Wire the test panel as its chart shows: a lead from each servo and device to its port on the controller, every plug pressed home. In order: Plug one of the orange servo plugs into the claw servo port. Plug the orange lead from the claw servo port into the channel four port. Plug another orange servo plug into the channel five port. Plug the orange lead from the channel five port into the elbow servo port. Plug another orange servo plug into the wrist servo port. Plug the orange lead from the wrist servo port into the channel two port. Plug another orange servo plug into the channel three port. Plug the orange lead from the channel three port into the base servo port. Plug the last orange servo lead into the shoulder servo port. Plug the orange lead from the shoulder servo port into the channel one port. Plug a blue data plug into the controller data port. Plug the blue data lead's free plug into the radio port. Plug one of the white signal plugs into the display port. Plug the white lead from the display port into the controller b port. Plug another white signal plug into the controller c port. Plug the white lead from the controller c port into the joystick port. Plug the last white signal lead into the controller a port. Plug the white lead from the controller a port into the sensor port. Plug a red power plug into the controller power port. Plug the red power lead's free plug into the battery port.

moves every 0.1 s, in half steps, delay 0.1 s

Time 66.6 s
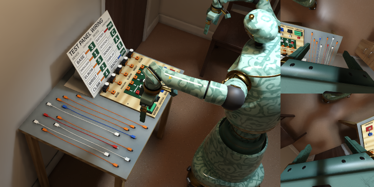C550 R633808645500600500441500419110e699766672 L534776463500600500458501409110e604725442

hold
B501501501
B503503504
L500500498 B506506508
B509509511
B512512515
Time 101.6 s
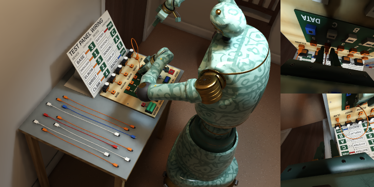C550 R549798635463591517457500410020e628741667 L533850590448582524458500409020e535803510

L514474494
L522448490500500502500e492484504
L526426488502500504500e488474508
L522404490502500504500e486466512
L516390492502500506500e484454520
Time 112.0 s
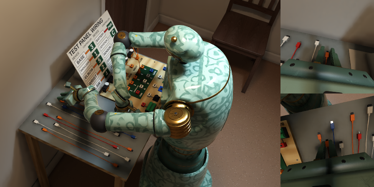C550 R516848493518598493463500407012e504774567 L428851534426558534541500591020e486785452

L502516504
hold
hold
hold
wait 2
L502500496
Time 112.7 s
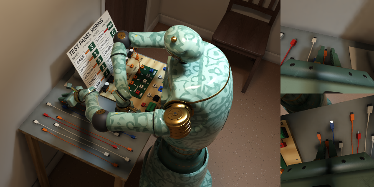C550 R516848493516598493463500407012e504773566 L428854535426558534542500591020e488788454

L504504492500498500500
L504506494
L502506498
L502510500
L502512500
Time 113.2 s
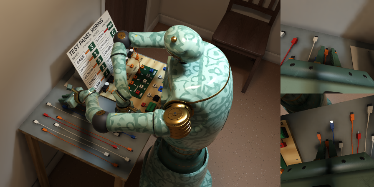C550 R516848493516598493463500407012e504773566 L428855534426558534541500591020e488789454

L502512500
L500510500
L500510500
L502508500
L502504500e500498504
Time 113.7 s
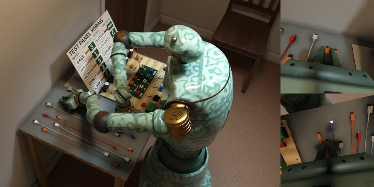C550 R516848493516598493463500407012e504773566 L428859534426558534541500591020e489791455

Le500496504
hold
L502502500500500500480
hold
hold
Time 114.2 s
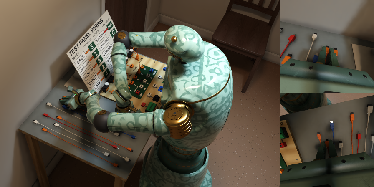C550 R516848493516598493463500407012e504773566 L429859534425557534541500591012e489791456

hold
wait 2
R500488506502500502500 L504488492
R498474516502500504500 L510474482500498496500
R494456530502500508500 L517450464510492492500
R489446542504500510500 L519434448520482484500
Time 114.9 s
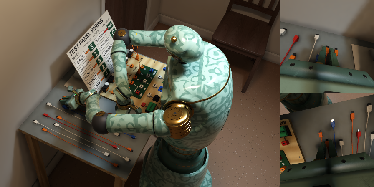C550 R515845495514599494463500407012e504770567 L430855532426558534540498592012e488789452

R483440552506500514500 L515426430534468477500
R479440558508500516500e509442544 L509428420546458471500e495474402
R475440564510500516500 L505428412552452467500e504476398
R473442564510500518500 L505430414555448465500e509482404
R469448560510498518500 L511436432556442467500e513492426
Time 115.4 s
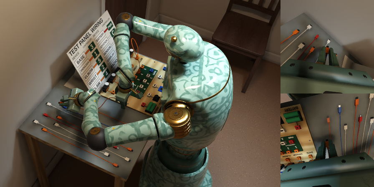C550 R510829510500600500463500407012e506755579 L433836511430564532502458591012e485782428

R463452557508496518500 L515442452558438469500e513500450
R457458553508494520500 L518448474560434471500e510508476
R453462549508494520500 L524454490562432473500e506514496
R449464547510494520500 L526456498562428475500
R447464549510492520500 L526456502564428475500
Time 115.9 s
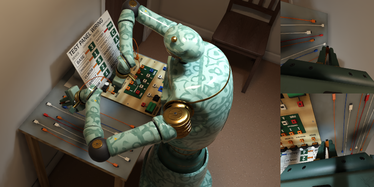C550 R499817525482598506467500405012e512744590 L437822502431568527444427540012e488782416

R449466547508492522500 L526456504564428477500
R449466547506492522500 L528454504564426479500
R449466547506492522500 L528456504562428481500
R447464547506492522500 L526456504564428481500e496508528
R449464547506492522500 L526458502564428481500e496504528
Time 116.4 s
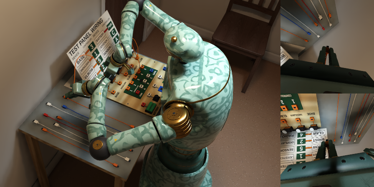C550 R485808538463592509475500403012e519741600 L444811503430569520431443455012e488788421

R449464547506492522500 L528456502564428483500e496504532
R451466545506494520500 L526458502562430485500e495504534
R457470541506494518500 L524462504556436487500e494498532
R468478530504496514500 L518472502542452491500
R480484520502498510500 L512482502526468494500
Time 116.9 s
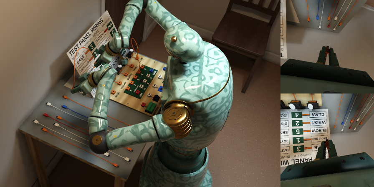C550 R472800549447584510482500402012e526742610 L451800503430571514472491404012e487789428

R492492510500498506500 L506490500514484498500
R498496502
hold
hold
hold
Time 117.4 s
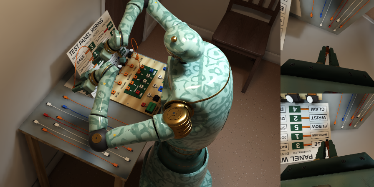C550 R470799551444582510483500402012e528743612 L452799504430571513482500402012e487788430

hold
B498498498
B493493492
B486486484
R506498504 B478479476
B471474470
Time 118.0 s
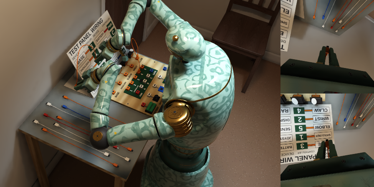C550 R475799556444582512480500402012e534743616 L455799509431571515480500402012e489788435

B466469465
L504498500500498500500 B463466461
B463466460
L502498500 B464467461
B466469464
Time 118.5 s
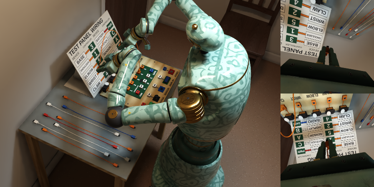C550 R505799584446582518468500405012e571743635 L480799540433571523468500405012e503788462

B471473470
B477478476
B484485483
B493493492
hold
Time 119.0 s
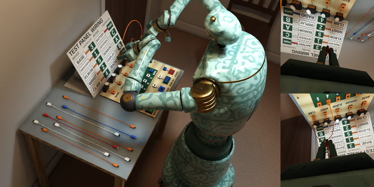C550 R532799603448582524458500409012e602743647 L501798562436571529458500409012e516788482

R496500498
hold
hold
hold
hold
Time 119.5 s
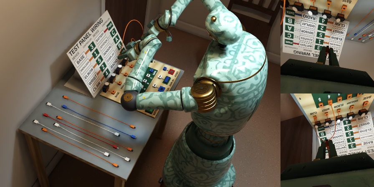C550 R532798603448582524458500409012e603743648 L502799562436571530458500409012e517788483

hold
hold
R508512496 L504506502500500498500
R516528492 L506514506498500496500
R528554488502500502500 L512528510496498494500
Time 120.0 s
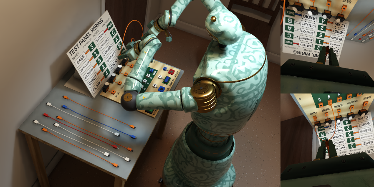C550 R532800603448582524458500409012e603744648 L502799562436571530458500409012e517788483

R536578485502500504500 L516540514496498492500
R532592486 L516548514496500490500
R522600490500500502500 L514550510494500488500
R504602498 L510548506494498488500
R492604504 L506546504496498488500
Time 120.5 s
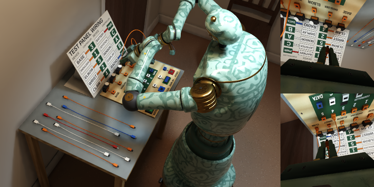C550 R539820600446581525457500410012e600756648 L505810566442577526459500409012e519792486

R488594506500498500500e490560492 L502536502498500490500
R492578504e494548492 L500524500498500494500
R496554502e498534496 L502512500
R500532502e498520496 L502502500
R500512500
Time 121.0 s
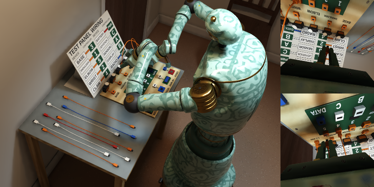C550 R537843601446581525458500409012e598771646 L506819566448582523460500408012e520796486

hold
hold
hold
R498502502
R496508504
R498510502
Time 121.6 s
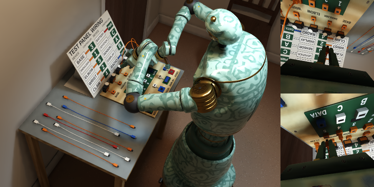C550 R536845601446581525458500409012e598772646 L506818566448582523460500408012e520796486

R500508500
R502506500
R502506500
R500508500
R502510498
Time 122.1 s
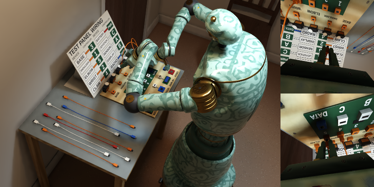C550 R536847602446581525458500409012e598774646 L506818566448582523460500408012e520795486

R502512500
R502516500500500500500
R502518500
R502516500 L500500500
R502512500
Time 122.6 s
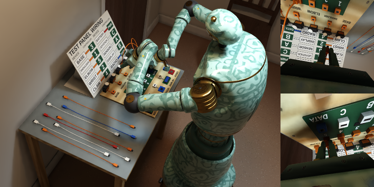C550 R536849602445580525458500409012e598776646 L506818566448582523460500408012e520796486

hold
hold
R500506500
R500502498498500496510
R500502498498500498508
hold
